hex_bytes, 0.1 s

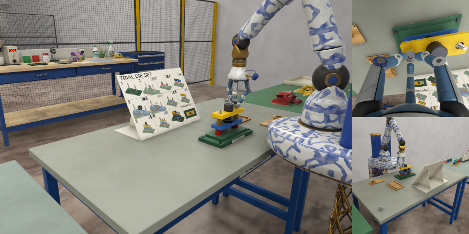R 274 280 1163, 0 100 0, -99 0 -10, 21, tips 0 -18 147, 16 10 147, -16 10 147. Base. Camera 442, 0 30 95, 100 -1 0

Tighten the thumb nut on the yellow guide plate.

8008008007FD80752AD96800800800800800800800800800800800800
